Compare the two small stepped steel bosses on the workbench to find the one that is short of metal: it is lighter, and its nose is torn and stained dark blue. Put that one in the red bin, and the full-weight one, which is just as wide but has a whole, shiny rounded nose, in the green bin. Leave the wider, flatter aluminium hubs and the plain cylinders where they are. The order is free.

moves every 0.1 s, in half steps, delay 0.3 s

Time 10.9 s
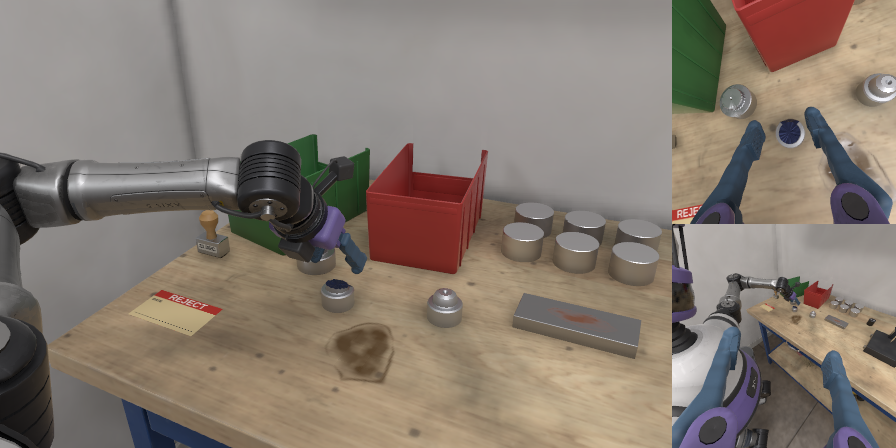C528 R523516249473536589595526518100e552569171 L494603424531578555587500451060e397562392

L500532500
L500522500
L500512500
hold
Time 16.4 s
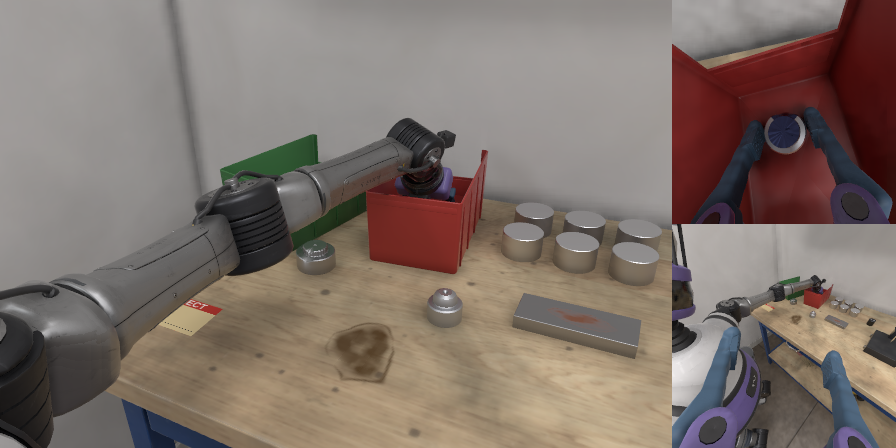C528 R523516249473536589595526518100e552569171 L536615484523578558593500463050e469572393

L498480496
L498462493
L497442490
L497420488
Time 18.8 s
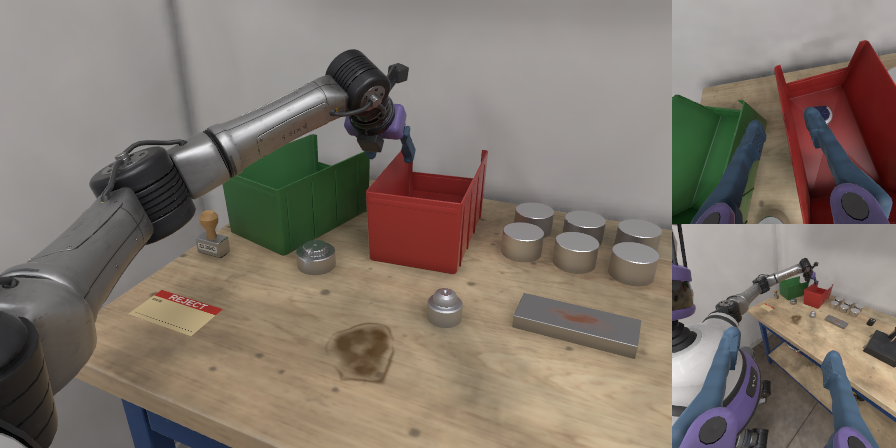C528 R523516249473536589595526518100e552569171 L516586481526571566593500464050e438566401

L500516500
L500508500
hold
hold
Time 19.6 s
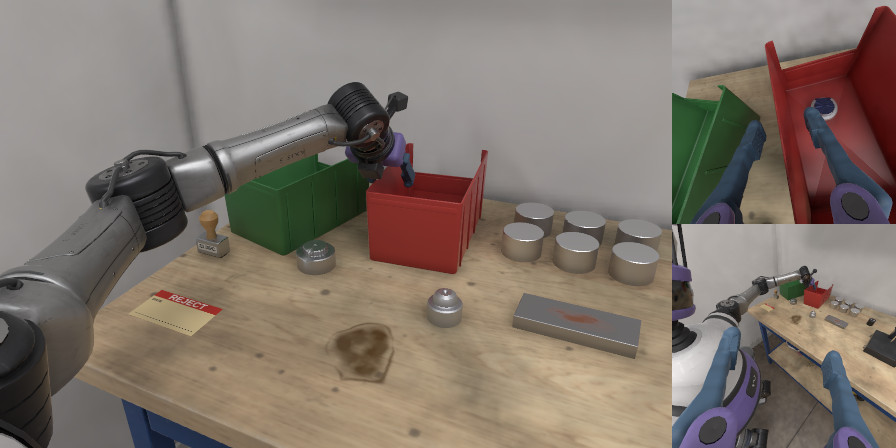C528 R523516249473536589595526518100e552569171 L516596481526571566593500463050e436568401

hold
hold
hold
hold
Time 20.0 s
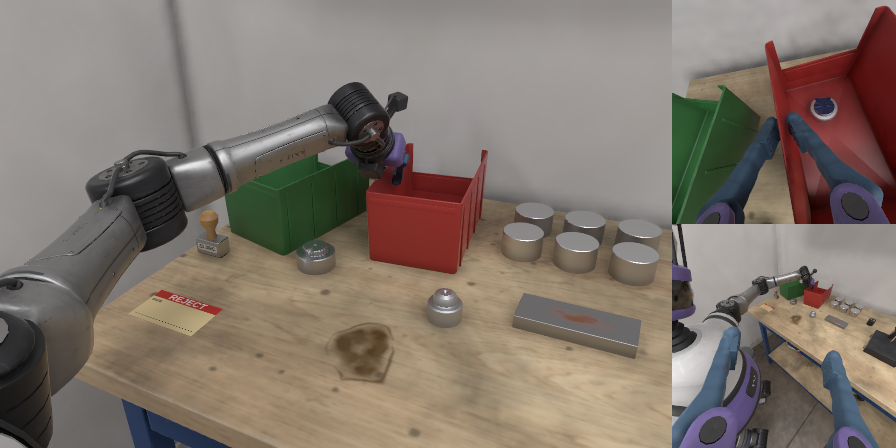C528 R523516249473536589595526518100e552569171 L517596481526571566593500464003e436568401

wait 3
L502500504
L506500509
L513500520
L520498530
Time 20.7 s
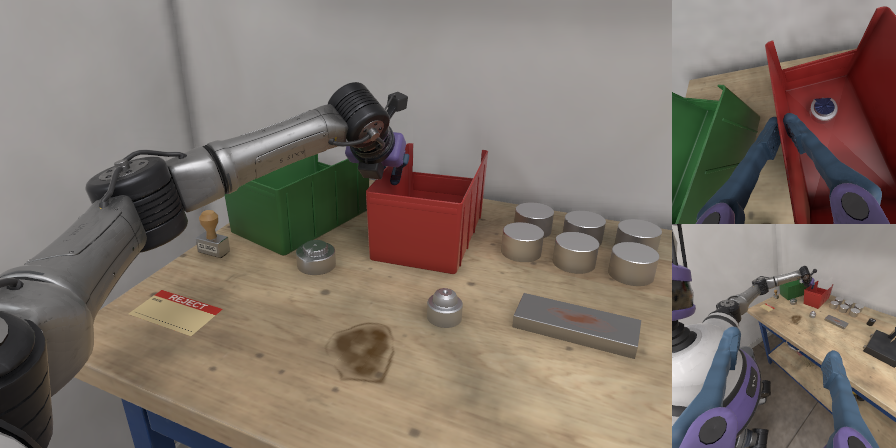C528 R523516249473536589595526518100e552569171 L517596481526571566593500464002e436568401

L526498539
L529498544
L527498540
L522498531
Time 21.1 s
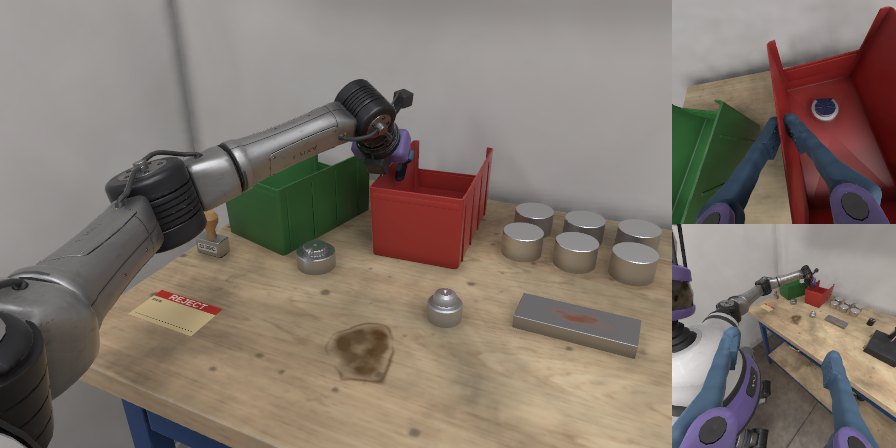C528 R523516249473536589595526518100e552569171 L520596486526571566593500463002e442568400

L514498521
L509498514
hold
hold
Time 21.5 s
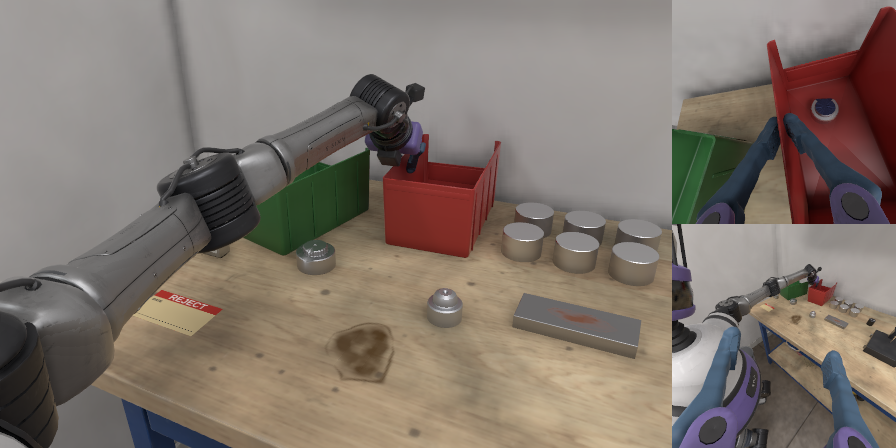C528 R523516249473536589595526518100e552569171 L525596494526571565593500463002e458566397

hold
hold
hold
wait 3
L500496500501500498540
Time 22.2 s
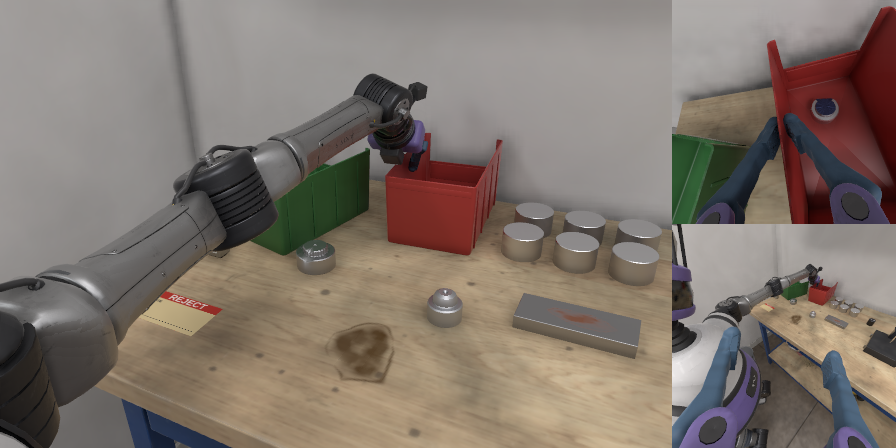C528 R523516249473536589595526518100e552569171 L526596496526571566593500463002e464565395

L500496500501500498540
L500496500500498500540
L500500500500498500531
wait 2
L498496499
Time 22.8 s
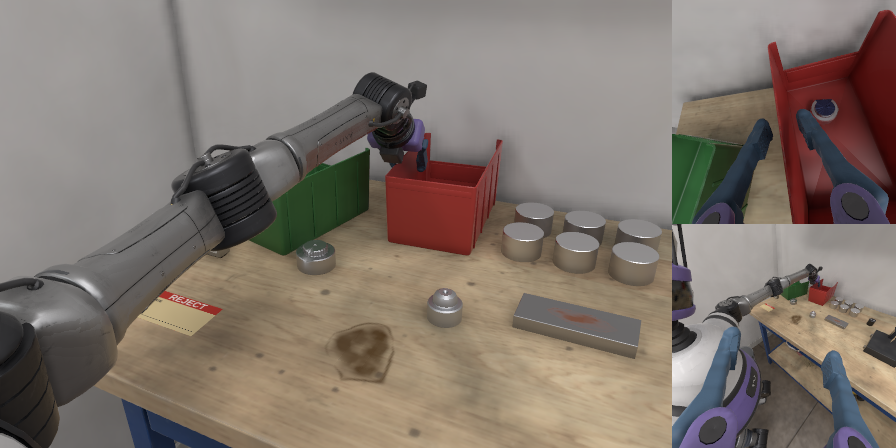C528 R523516249473536589595526518100e552569171 L526595496526571566593500464045e464565395

L498488496500502500500
L497476488499504502500
L494464475499508502500
L491454458499510502500
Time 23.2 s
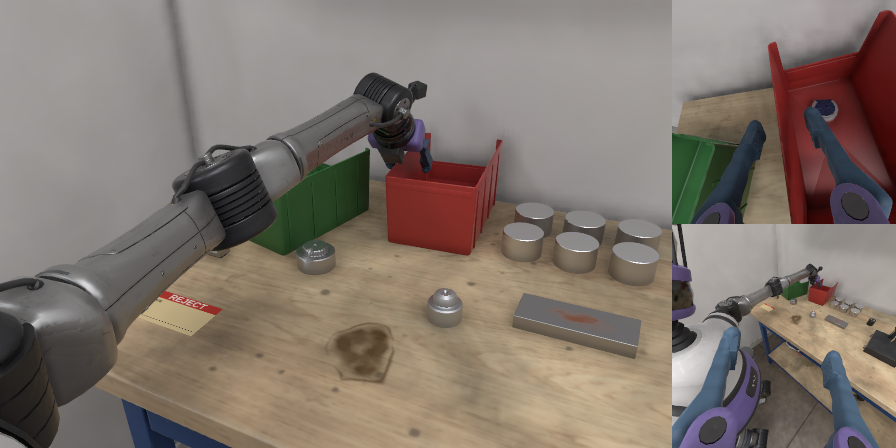C528 R523516249473536589595526518100e552569171 L526595495526571566593500464050e463565396

L488450436497512500500
L491456416496512502500
L496468402496514502500
L505486394496516502500
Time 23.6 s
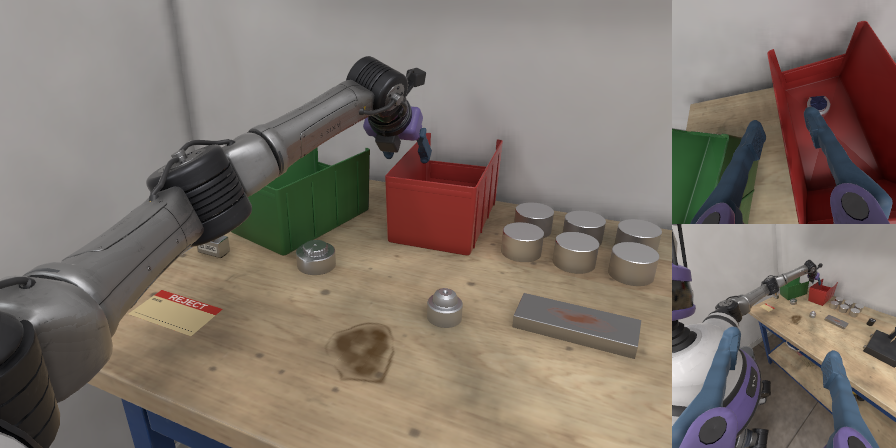C528 R523516249473536589595526518100e552569171 L525587490528571564591500459050e454564399

L510504390495516504500
L514518391493514502500
L515530394493514502500
L515538396495516504500
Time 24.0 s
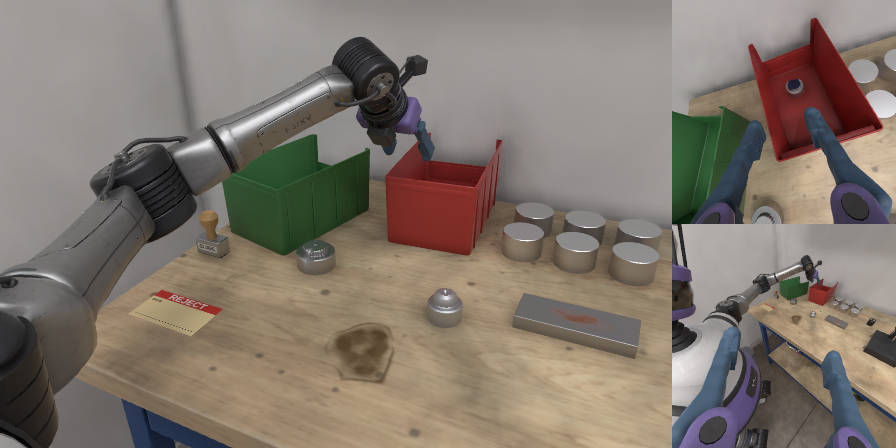C528 R523516249473536589595526518100e552569171 L524580469534572560587501450050e437565401

L517544398496516502500
L517548398496514502500
L517548398494514501500
L517546403493514502500
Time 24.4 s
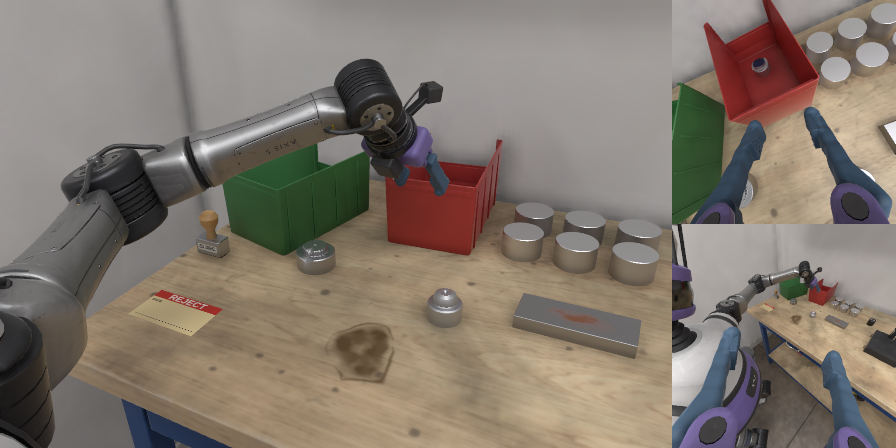C528 R523516249473536589595526518100e552569171 L526586446539575554581501441050e429566401

L515542414495512504500
Re501500498 L511534431496510502500e504498501
L506522455497508500500
L504510475
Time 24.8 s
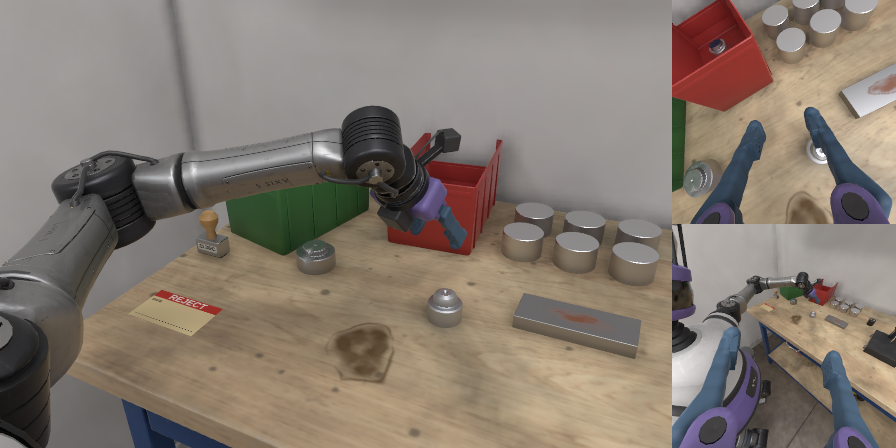C528 R523516249473536589595526518100e552569171 L530596424543576548574500433050e427567400

hold
hold
hold
hold
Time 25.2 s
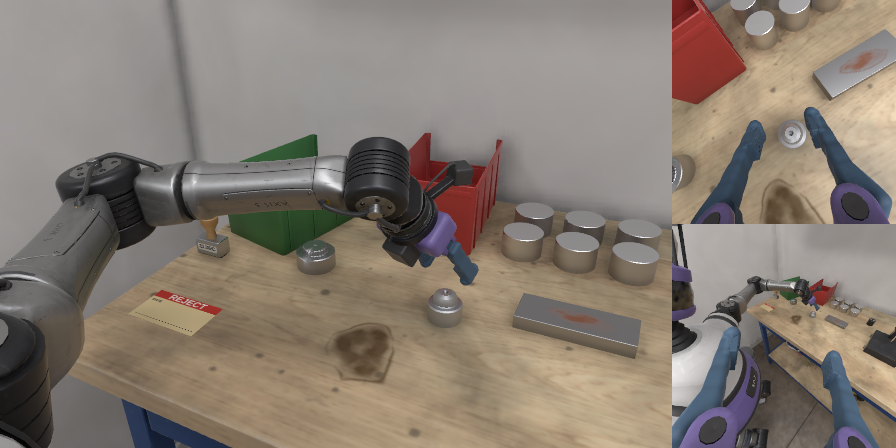C528 R523516249473536589595526518100e552569171 L531601413545577544570500429050e428567401

L500510500500500500530
L500522500
L500538500
L500550500
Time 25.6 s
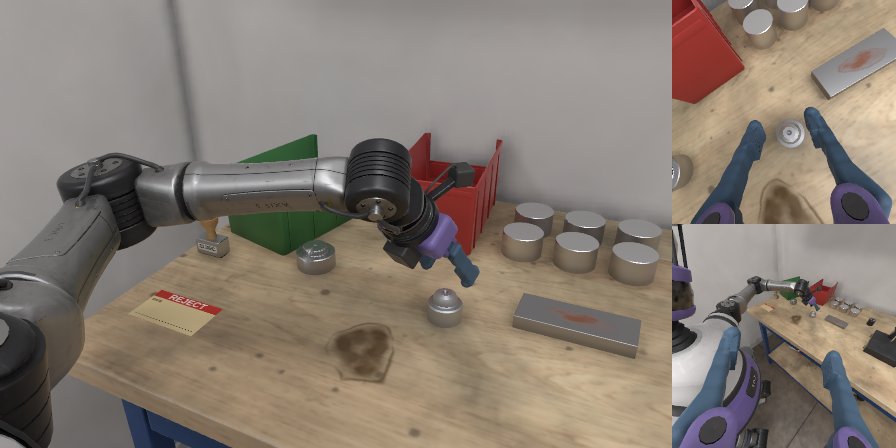C528 R523516249473536589595526518100e552569171 L532601413545578544570500429050e428567401

L500550500
L500540500
L500526500
L500516500
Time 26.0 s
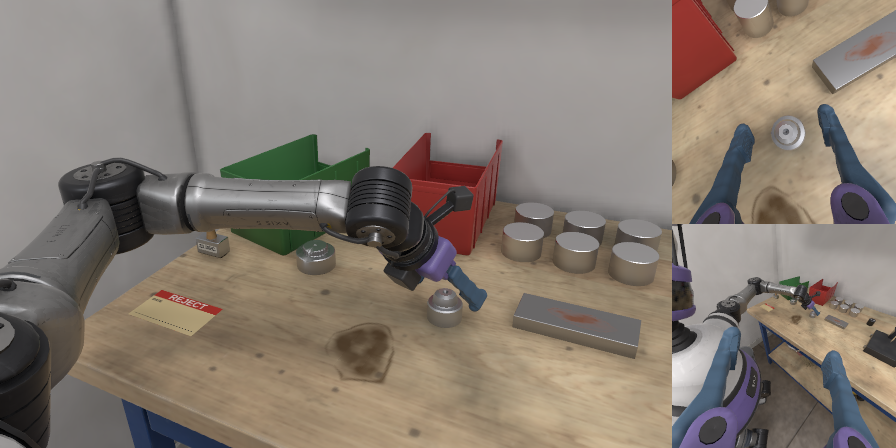C528 R523516249473536589595526518100e552569171 L532610413545578544570500429080e428568401

L500508500
hold
hold
hold
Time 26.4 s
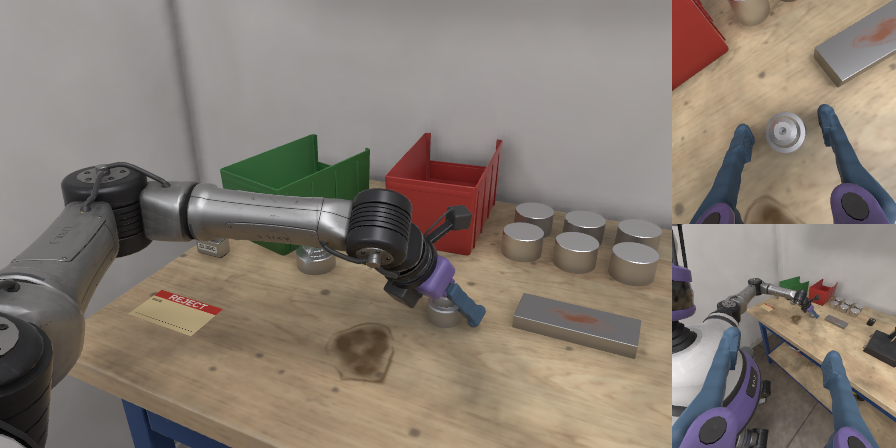C528 R523516249473536589595526518100e552569171 L532615413545578544570500429080e427569400

L500500500500500500460
L500500500500500500460
L500500500500500500460
L500500500500500500460
L500500500500500500460
L500500500500500500490
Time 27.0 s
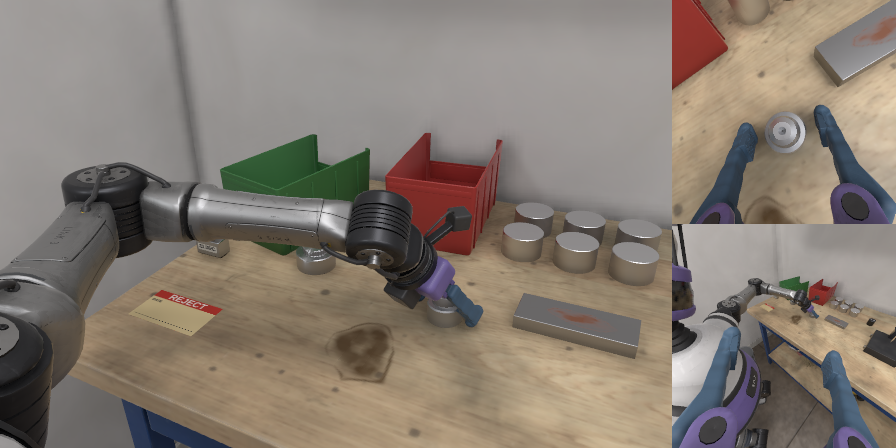C528 R523516249473536589595526518100e552569171 L532616413545578544570500429061e427570400

L499494502500500500490
L498484503500500500490
L492466511500498500500
L484448525
L480444530
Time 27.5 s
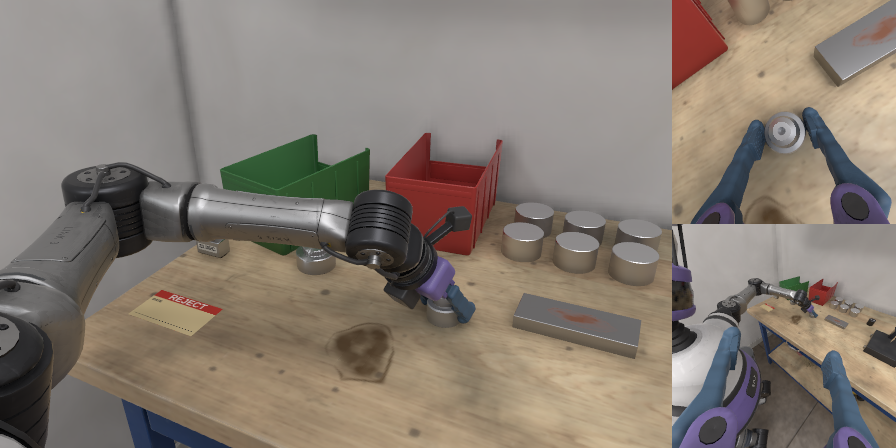C528 R523516249473536589595526518100e552569171 L531616413545578544570500429047e427569400

L481460528500498500500
L488476519
hold
hold
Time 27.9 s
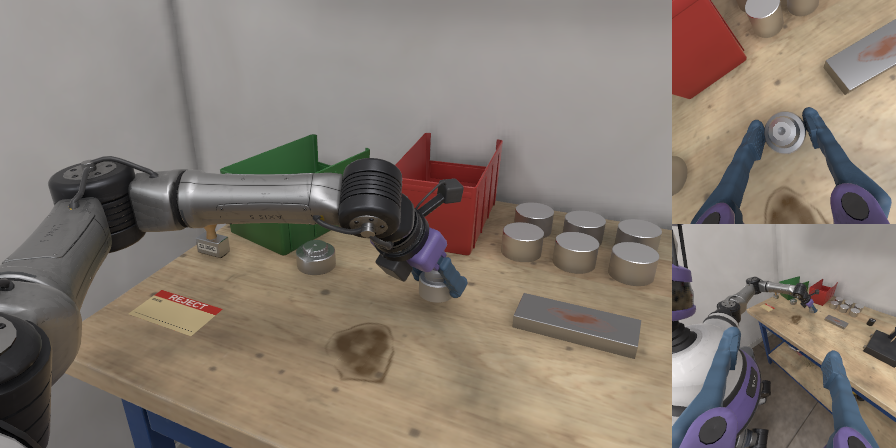C528 R523516249473536589595526518100e552569171 L528607418544578544571500429047e424568400

hold
L498498499
L497496500
L492490507
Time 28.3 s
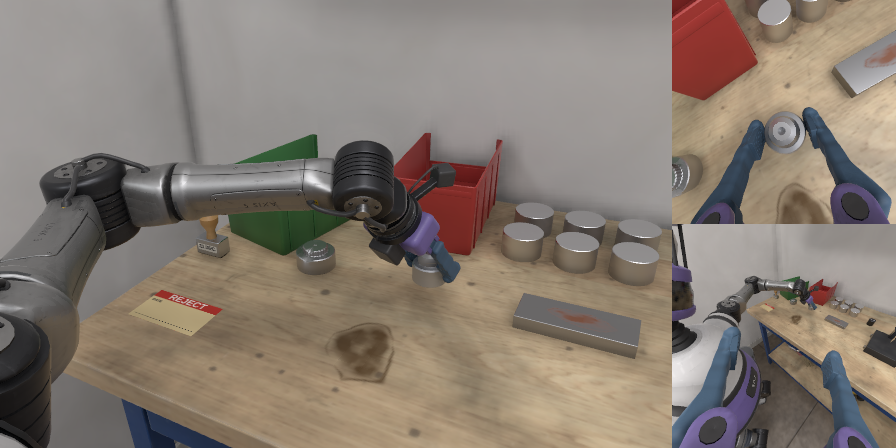C528 R523516249473536589595526518100e552569171 L527604420544578545571500430047e423567400

L488484516
L476472532501498498500
L465462551
L454454565500498500500
L448452573500498500500
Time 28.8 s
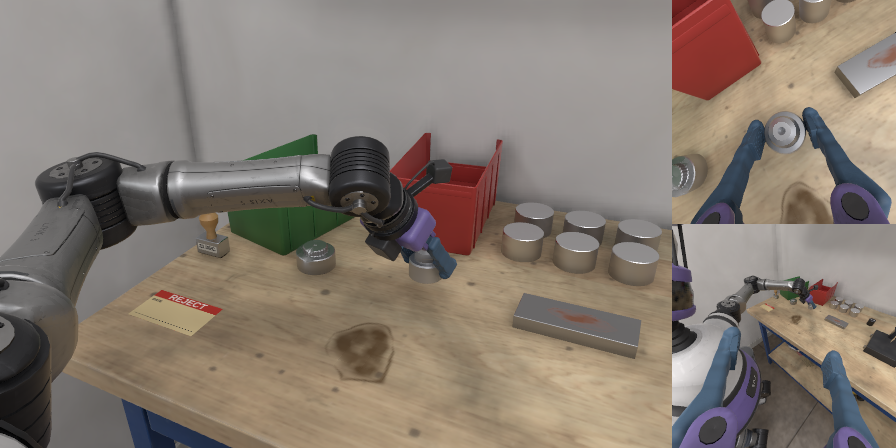C528 R523516249473536589595526518100e552569171 L526603422544578545571500430047e422567400

L445454577500496500500
L444456578
L443458580e481500496
L443460580500496500500e487502498
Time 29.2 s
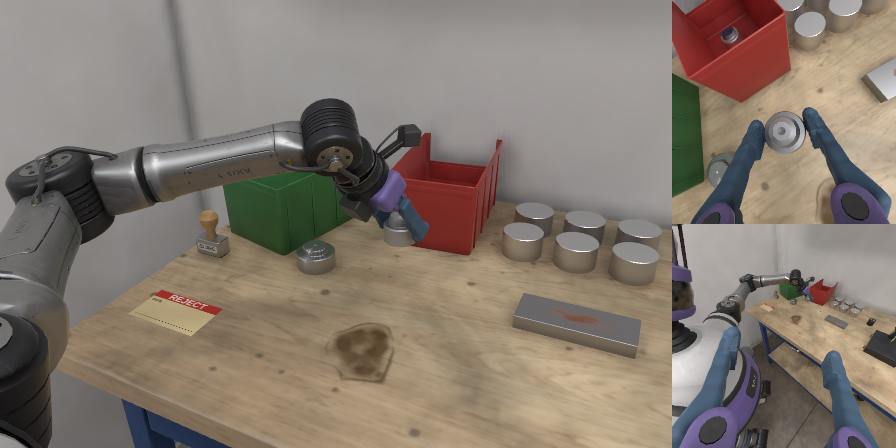C528 R523516249473536589595526518100e552569171 L516594436544578545572500431047e414564398

L442462581e494500498
L443464580503496500500e497498500
L442470581e503500502
L442476584
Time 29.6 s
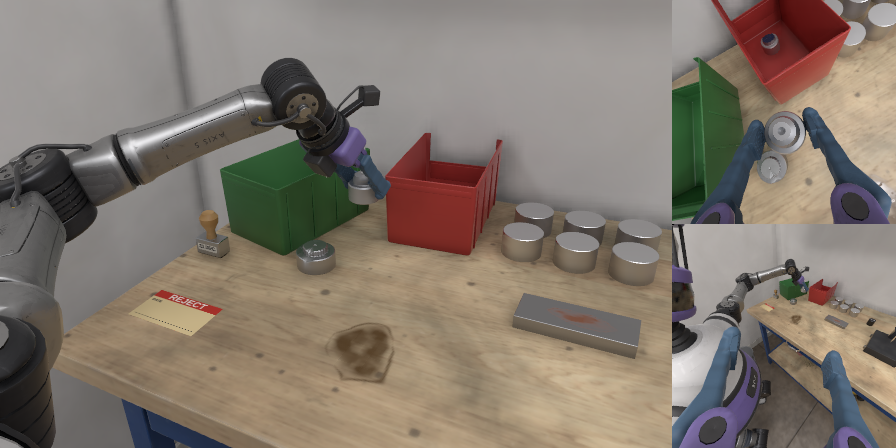C528 R523516249473536589595526518100e552569171 L504585454542578546574500433047e410564397

L444488585500496500500
L447500585
L457516578503496500500
L470534570503496500500
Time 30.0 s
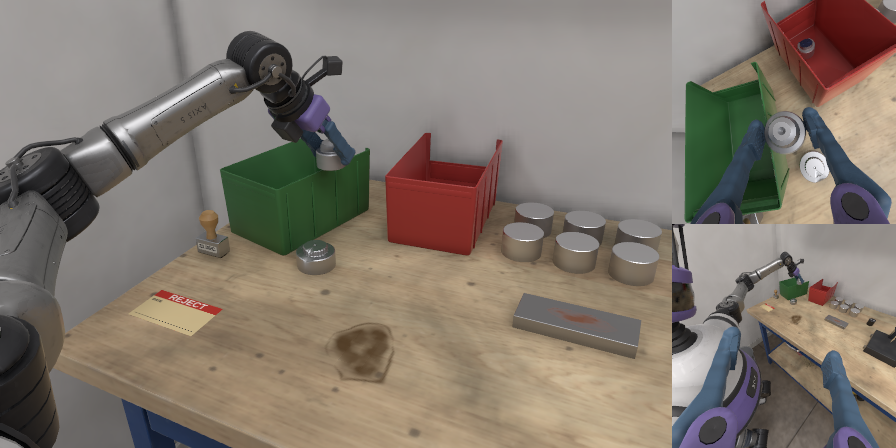C528 R523516249473536589595526518100e552569171 L491579472542578547575500434047e411564397

L485556561502496501500
L498574553502496501500
L509584542502496501500
L517586530502496501500
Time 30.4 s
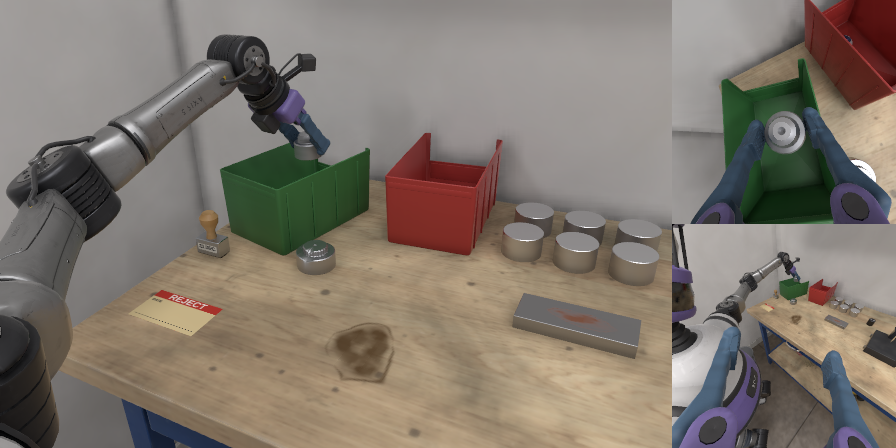C528 R523516249473536589595526518100e552569171 L481583490541578548577499436047e417564399

L518574519500496500500
L516560509500496500500e523510502
L509546504e516508502
L506534502e512506501
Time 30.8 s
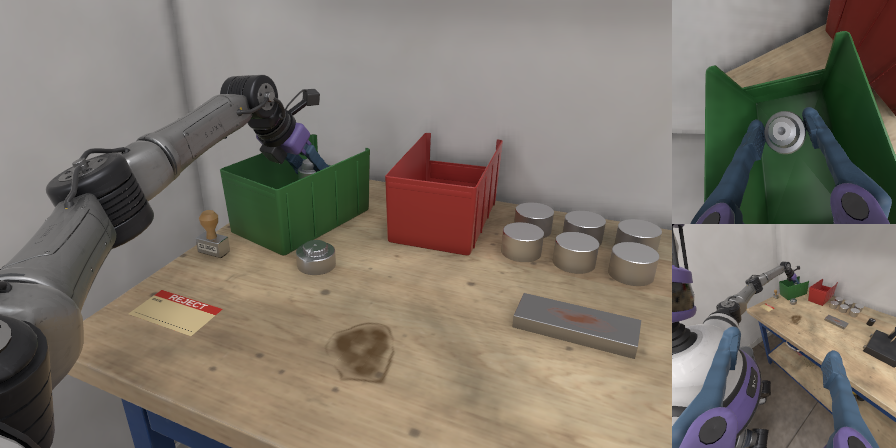C528 R523516249473536589595526518100e552569171 L482601500539578549578500438047e427567400

L503524500
L501512498500498500500
L501504498
hold
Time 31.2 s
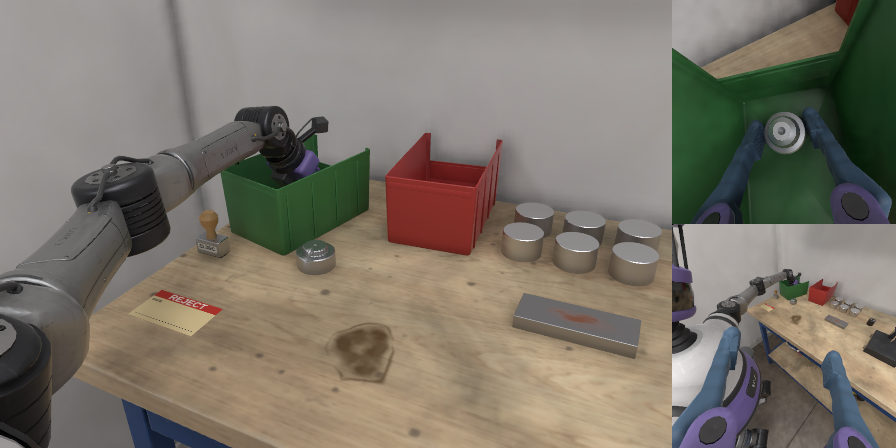C528 R523516249473536589595526518100e552569171 L485613502538578550579500439047e431570401

hold
L501502498500502500518
hold
hold
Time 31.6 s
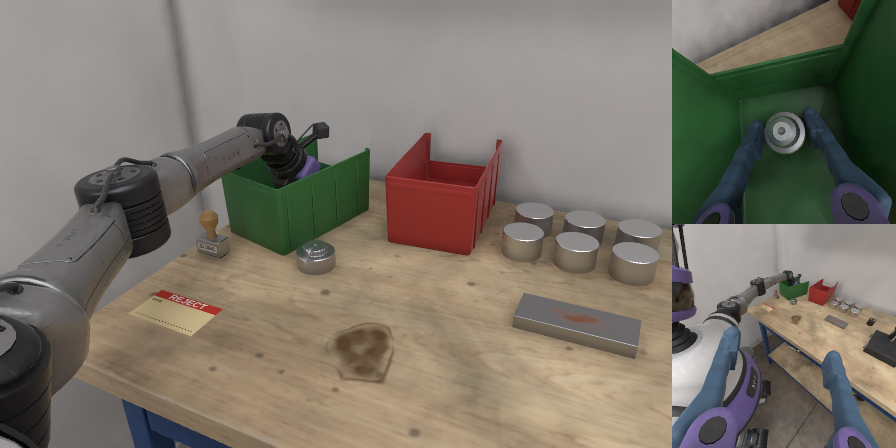C528 R523516249473536589595526518100e552569171 L485615502538578550580500440047e432570401

hold
L500498500
L498492499
L497484498
